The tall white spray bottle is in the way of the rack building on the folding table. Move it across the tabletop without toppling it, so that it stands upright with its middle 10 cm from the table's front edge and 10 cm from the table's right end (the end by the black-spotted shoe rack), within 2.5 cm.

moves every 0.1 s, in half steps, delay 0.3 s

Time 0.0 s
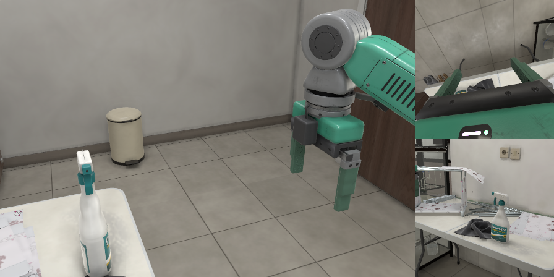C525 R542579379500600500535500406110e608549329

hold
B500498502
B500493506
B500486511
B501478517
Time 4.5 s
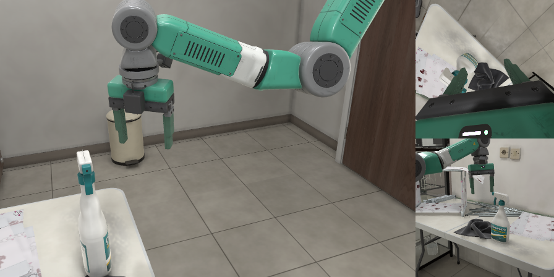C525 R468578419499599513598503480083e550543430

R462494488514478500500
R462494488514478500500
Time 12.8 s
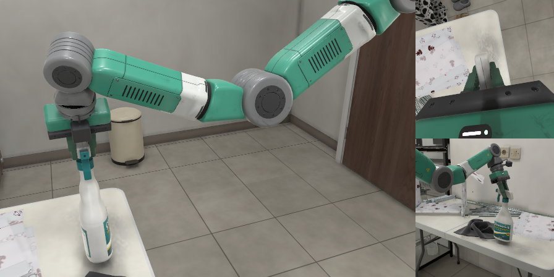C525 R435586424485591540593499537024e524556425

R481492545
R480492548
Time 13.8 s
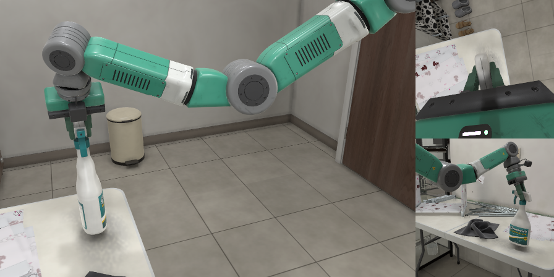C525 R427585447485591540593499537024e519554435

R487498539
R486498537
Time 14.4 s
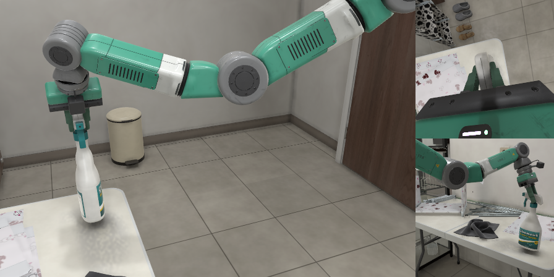C525 R422586459485591540593499537024e515551441

R491500520
R493502516
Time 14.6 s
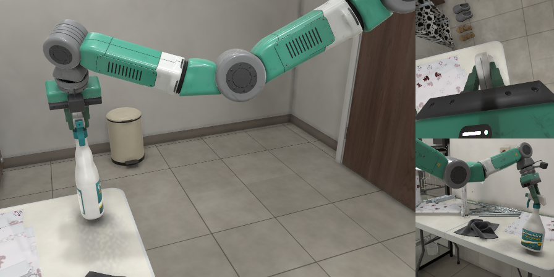C525 R421587463485591540593499537024e514549443

R494504513
R494506509
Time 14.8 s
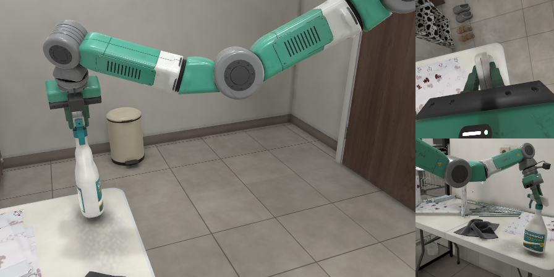C525 R420587465485591540593499537024e514549444

R496504505
hold
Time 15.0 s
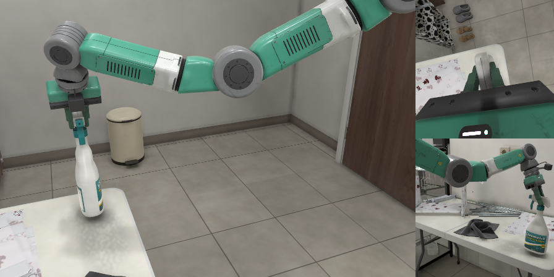C525 R419588467485591540593499537024e513548445

hold
R497494499
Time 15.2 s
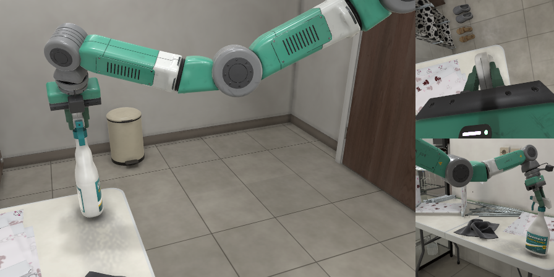C525 R419589468485591540593499537024e513548446

hold
hold
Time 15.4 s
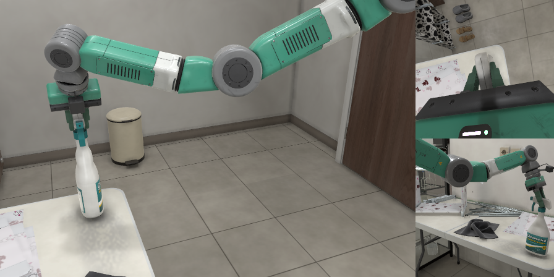C525 R419589468485591540593499537024e513548446

hold
hold
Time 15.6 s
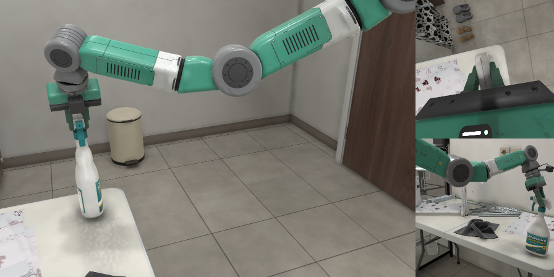C525 R419589468485591540593499537024e513548446

R497494499
hold
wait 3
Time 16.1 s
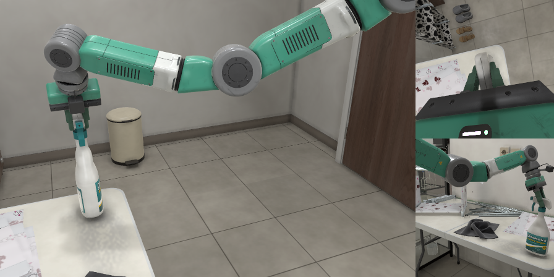C525 R419589468485591540593499537024e513547446

R497498499
R497500499
R499500498
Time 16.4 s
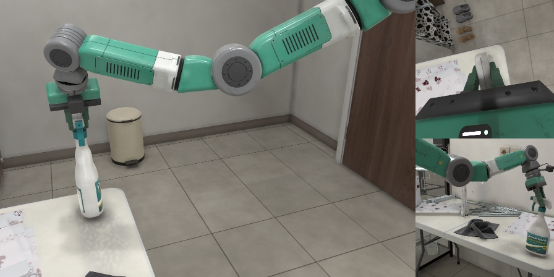C525 R419589468485591540593499537024e513547446

R499500498
R499502498
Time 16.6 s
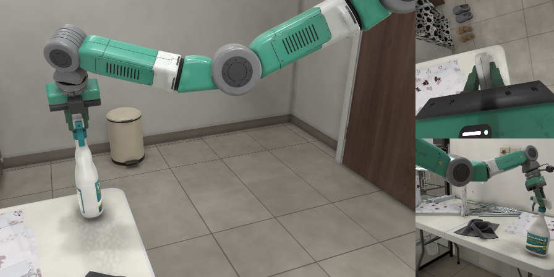C525 R418590468485591540593499537024e513547446

hold
R498500501
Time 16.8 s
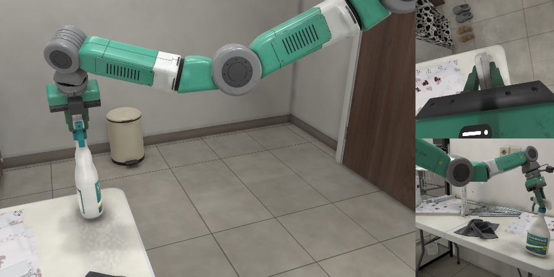C525 R419590468485591540593499537024e513548446

hold
R497498499
